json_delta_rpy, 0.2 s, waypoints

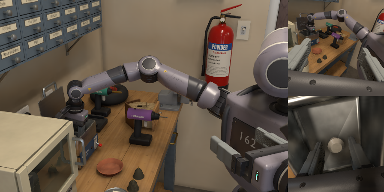R 494 -607 974, 10 -10 -99, 69 -71 14, 48. L 361 102 1296, -16 -98 -7, -99 16 -3, 94. Camera 766 438 1605, -46 -80 -40, -87 50 0

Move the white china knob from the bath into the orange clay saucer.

{"right": {"position": {"x": 0.2, "y": -1.2, "z": -8.7}, "rotation": {"roll": -0.1, "pitch": -0.3, "yaw": 0.0}}, "left": {"position": {"x": -0.2, "y": 0.2, "z": 0.1}}}
